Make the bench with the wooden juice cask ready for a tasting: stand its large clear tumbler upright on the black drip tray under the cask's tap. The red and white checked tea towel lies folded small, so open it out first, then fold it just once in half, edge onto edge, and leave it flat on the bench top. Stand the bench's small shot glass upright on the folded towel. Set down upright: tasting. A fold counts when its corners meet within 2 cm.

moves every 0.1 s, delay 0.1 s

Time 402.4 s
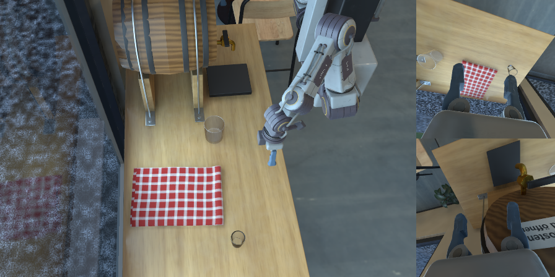C558 R511760565500600500510500400072e565698536 L547779408500600500510500400072e583695452

hold
B497503497
B490512491
B481525482
B472537474
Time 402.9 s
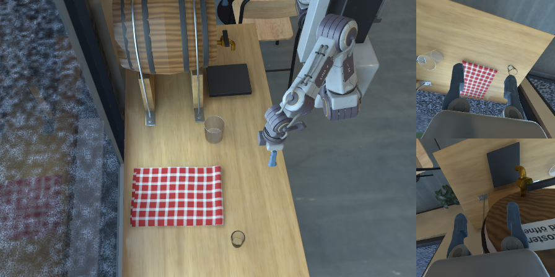C558 R515760564500600500508500400072e567698535 L548779407500600500508500400072e584695451

B467544468
B464548465
B464547466
B467543469
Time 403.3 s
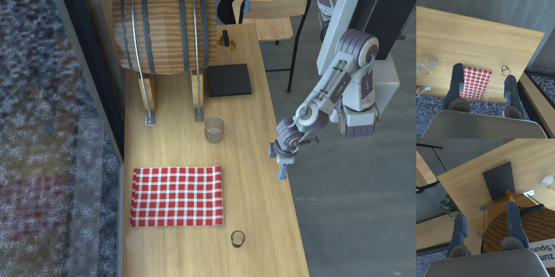C558 R537760555500600500499500400072e584698522 L555779395500600500499500400072e594695437

B474534475
B482523483
B492510492
hold
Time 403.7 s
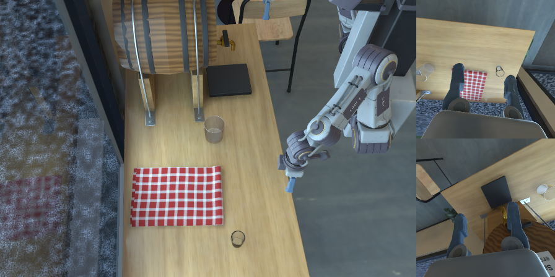C558 R552760546500600500492500400072e599698510 L560779386500600500492500400072e602695424

hold
hold
hold
hold
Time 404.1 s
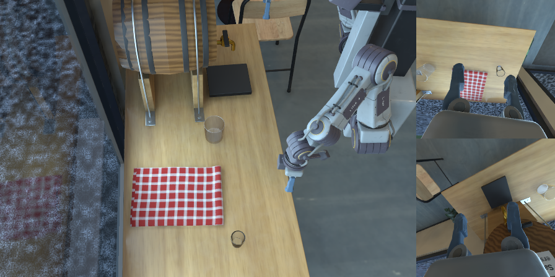C558 R552760547500600500492500400072e600698510 L560779387500600500492500400072e603695424

R495508490500500502484 L495506495500500502500
R490514481500500504500e501502488 L492512491500499503500
R490514480e507498492 L492512491
R494509487e514493502
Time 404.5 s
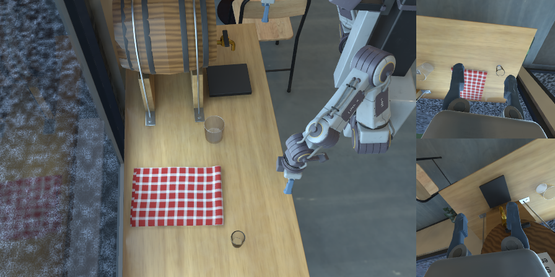C558 R550763544498600500492500400067e599698508 L559781385498600500493500400072e601695422

Re518490511 L498503498500500501500
Re520490517 L499501499
R496506491499499502474e517492513 L496504496500500501500
R488517476499499506500 L490512490500499503500
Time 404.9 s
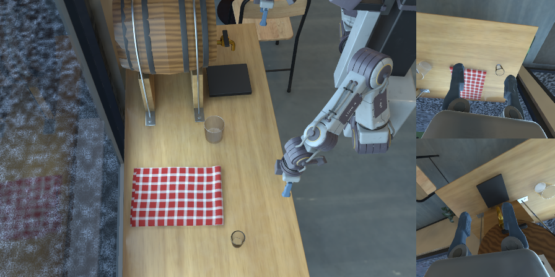C558 R549764542496600500492500400055e604696510 L558782384497600500493500400072e599695421

R480528460499499509500 L484521484500499505500
R475536449499499511500 L479529478500499507500
R473540445499499511500e489508481 L477533475500499508500
R472541443499499512500e488507488 L475534474500498508500
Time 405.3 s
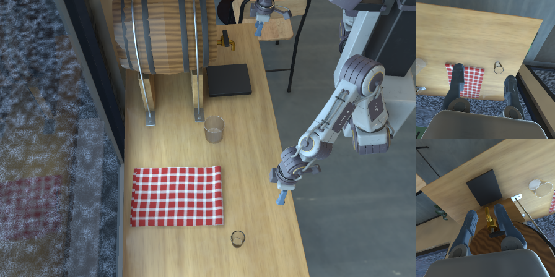C558 R543772530488599499494498400030e605696509 L553788380493600501494500400072e594696416

R472542443498499512500e486507496 L475535474500498508500
R472541442498499512500e482507502 L475535473500498509500
R472541442498499512500e477510505 L475535473500498509500
R472541442499499513500e472514505 L475535473500498509500
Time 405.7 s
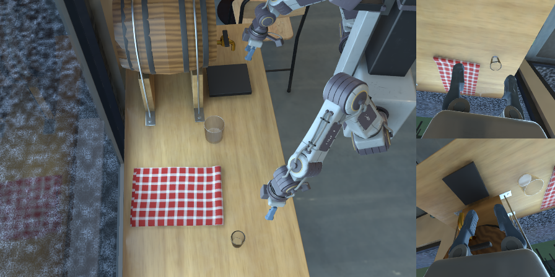C558 R535785513477597498495496400030e600698506 L545799372484599501496500400072e584701406

R472541442498499513500e467519504 L474535473500498509500
R472540442498499513500e463524501 L474535473500498509500
R472540442498499513500e459530498 L475536474500499509500
R471540442498499513500e458536495 L476536477500499508500
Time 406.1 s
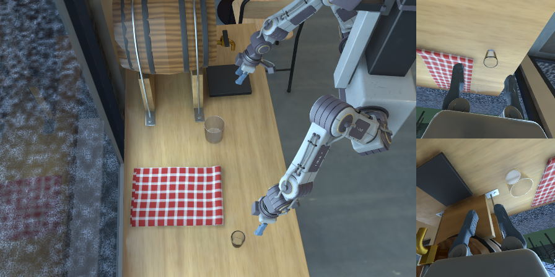C558 R526798495464593496497495400030e591703507 L537810363476597501498500400072e575709395

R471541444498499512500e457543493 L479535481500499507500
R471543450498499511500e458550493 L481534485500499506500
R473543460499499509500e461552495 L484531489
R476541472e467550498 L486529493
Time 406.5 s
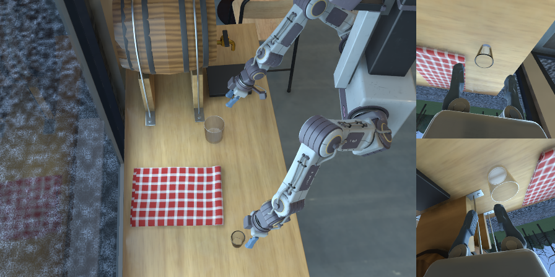C558 R517811479454588494499493400030e578715505 L531821357469595501499500400072e570718386

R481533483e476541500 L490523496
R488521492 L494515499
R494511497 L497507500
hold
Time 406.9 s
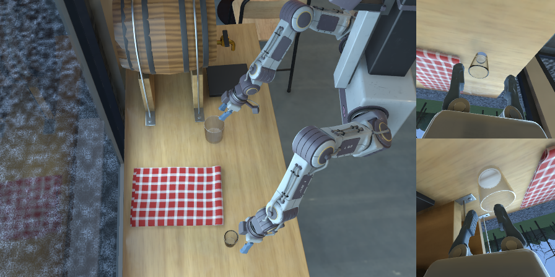C558 R511820473450587494499493400030e569728505 L528828356468595501499500400072e566725383

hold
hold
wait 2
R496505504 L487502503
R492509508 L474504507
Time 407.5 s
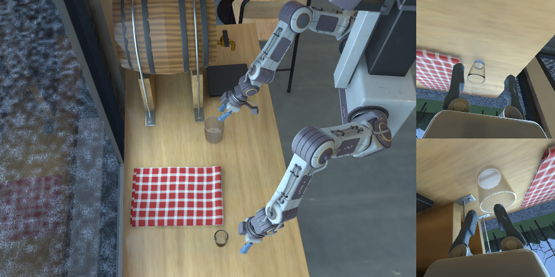C558 R511821473450586494499493400030e569730505 L527828356468595501499500400072e566726382

R488514509499500501500 L462509510
R486517507 L458514511
R487520504 L465522508500499501500
R487521501 L474529505
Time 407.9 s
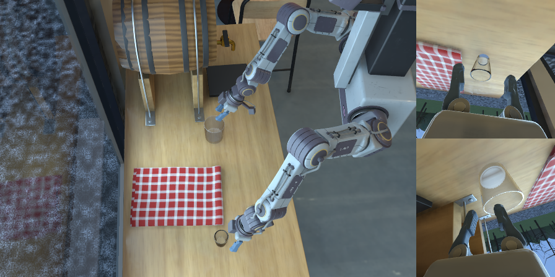C558 R508824475450586494499492400030e567733506 L518830358468595501499500400072e563730384

R488520500500500500500 L482533502
R489519499 L487532501
R492513499 L492523500
R496508499 L496513500
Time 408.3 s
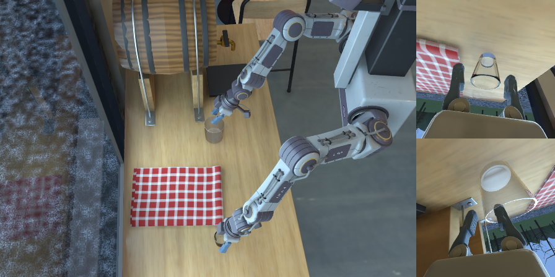C558 R504831475450586493499492400030e565740505 L511839359467595500500500400072e560741383

hold
R500501500500500500470 L500502500500500500468
L500501500
hold
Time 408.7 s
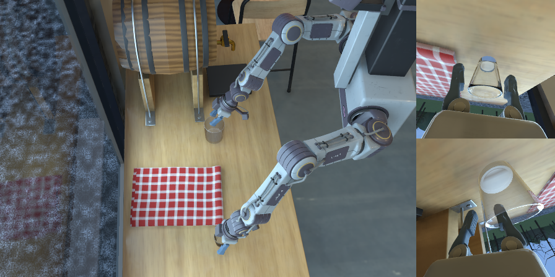C558 R503833475450586493499492400030e565742504 L510843359467594500500500400072e559744383

L500500500
hold
hold
hold
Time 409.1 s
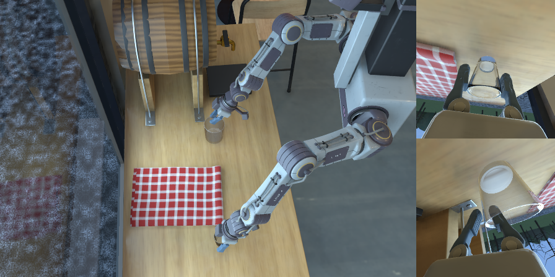C558 R503833475450586494499492400008e565742504 L510843359467594500500500400054e559744383

hold
hold
hold
hold
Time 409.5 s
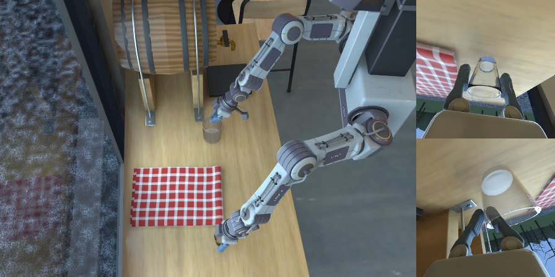C558 R503833475450586494499492400003e565742504 L510843359467594500500500400053e559744383

hold
R501489502 L500486503
R503480505 L501473508499501500500
R508474514500502500500 L502465523
R514475524499503500500 L504466541499500500500
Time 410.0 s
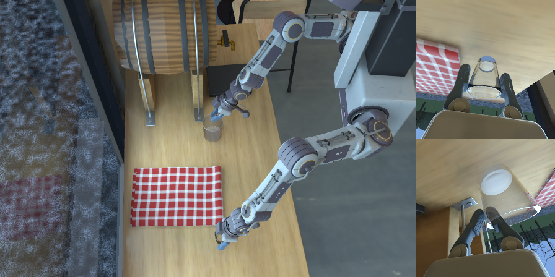C558 R504830476450586494499492400003e565740505 L510838361467594500499500400053e559741384

R521480534499505500500 L506476558500499499500
R526485542499506500500 L507487568
R528491546499507500500 L508495573500498499500
R530496548499508500500 L508499574
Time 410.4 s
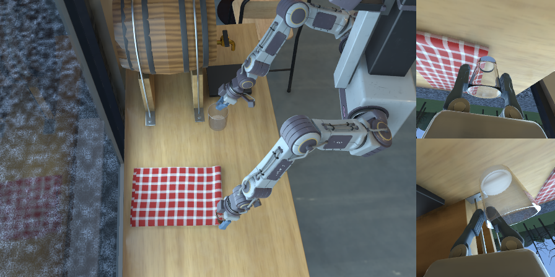C558 R510824486449586496494492401003e567730511 L511831377467594499500499400053e560730394

R531498549499508500500 L508500575
R532499550499508500500 L509501575500499500500
R532499550499508500500 L509501575
R531500550499507500500 L509501575500498500500
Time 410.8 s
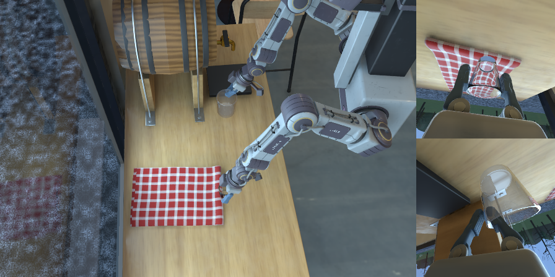C558 R519823501449586499486491401003e570724522 L514831400467595499502499400053e560726408

R531500549499507500500 L509501575
R531500549499507500500 L509502575e507501536
R531500549499508500500 L509502575501499500500e505503525
R530500550499508500500 L508501575501499500500e502506518
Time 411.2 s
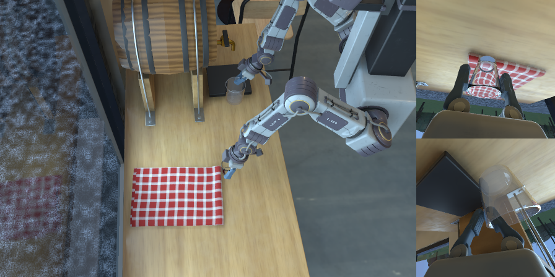C558 R529823517449586502479490403003e574720532 L516831424467595498503499400053e562725422

R528500550499509500500 L508500575501498500500e500510517
R524500551499508500500 L508500576e498515518
R512501547499507500500 L508500576500498500500e497521519
R499502542 L508501575e497526521
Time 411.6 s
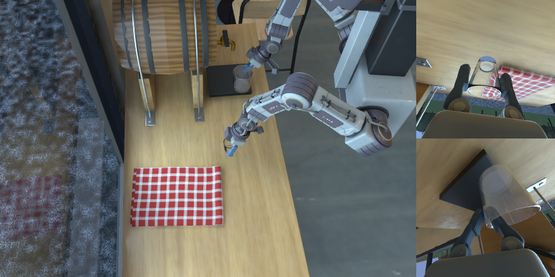C558 R537823533449586506470489405003e579719544 L519832447468595498505500400053e563728428

R486503535499503500500 L508503573e497533524
R478504528 L508507568501498500500e499537527
R475505520 L507514555e499540524
R475506513 L505520539e499541520
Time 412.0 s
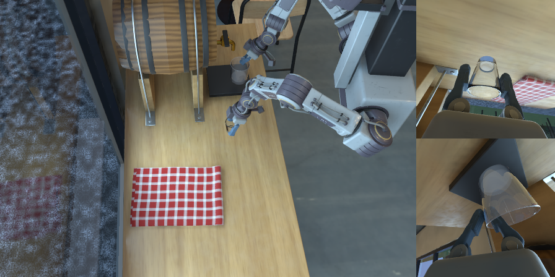C558 R533824543450586507467488406003e583721552 L521833469468595497507500400053e562737435

R478507507 L503525523e499538514
R481509503500500501522 L502527512500500501517e499533508
R488507501 L501520506e499524504
L501512502
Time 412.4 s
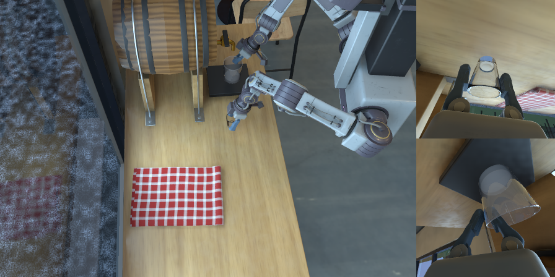C558 R526827546449586507467488406005e580724552 L522841477468595497508500400053e562749440

L500505500500500500500
hold
hold
R501498500 L500499500
